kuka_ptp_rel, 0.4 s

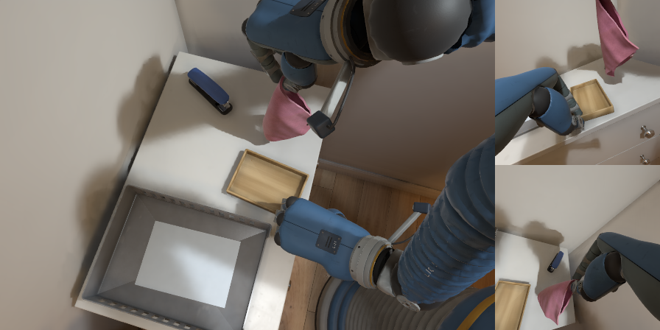R joints 113 -7 72 73 -100 -69 66, 731 197 294, 4 -15 -99, 97 26 0, 0, tips 26 63 197, 31 88 198, 11 72 102, -18 69 91. L joints 119 -11 12 136 40 68 27, 538 251 32, 32 -4 -95, -71 -67 -22, 0, tips 26 -62 198, 30 -88 200, 11 -72 101, -19 -69 90. Torso joints 305. Camera 469 417 817, 27 -15 -95, -49 -87 0

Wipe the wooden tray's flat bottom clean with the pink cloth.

R: PTP_REL {A1 -6.56, A2 -4.86, A3 1.45, A4 -9.91, A5 -1.15, A6 8.98, A7 -7.22}
L: PTP_REL {A1 0.05, A2 -0.09, A3 0.11, A4 0.01, A5 0.17, A6 0.01, A7 -0.05}
